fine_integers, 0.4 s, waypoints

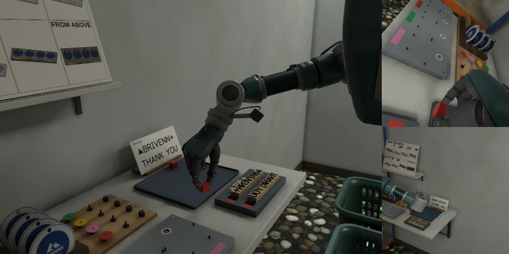R 409 -215 65, 0 0 -100, 33 94 0, 9, tips 15 31 125, 15 65 125, 7 45 63, -10 42 56, -22 42 51. Base. Camera 87 390 412, 49 -83 -29, -87 -50 -3
40934,-21468,6467,5322,30918,-1,923,1516,3074,12460,1495,6482,12535,683,4511,6263,-992,4225,5624,-2173,4183,5090,0,0,0

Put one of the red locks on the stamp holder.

36991,-22525,6340,12430,28732,-58,0,1651,4053,12225,1680,5386,12241,682,4513,6255,-1003,4233,5612,-2110,4132,5077,-11,13,1
